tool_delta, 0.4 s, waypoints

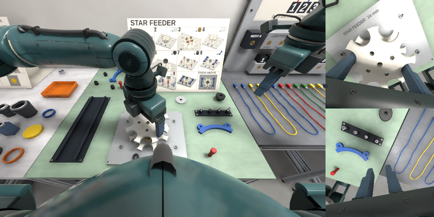R 289 213 262, -1 100 1, 82 0 57, 25. L -46 295 203, 0 100 0, 71 0 -71, 95. Base. Head 0 49. Camera 375, 0 75 66, 100 0 0

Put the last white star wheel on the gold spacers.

R500500500 L500500508502499500491 B500500500 E499500
